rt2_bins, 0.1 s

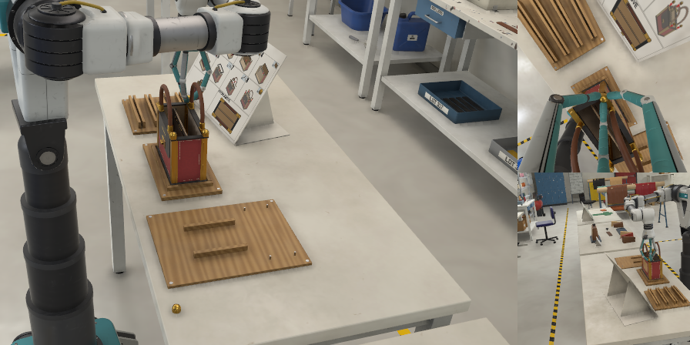R 422 217 164, 0 0 -100, 41 -91 0, 12, tips 0 -13 198, 11 7 198, -11 5 199. Base. Camera -138 -1256 909, 41 75 -53, 90 -43 8

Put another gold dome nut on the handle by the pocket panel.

0 128 128 128 128 128 128 255 128 128 128 128 128 128 128 128 128 128 128 128
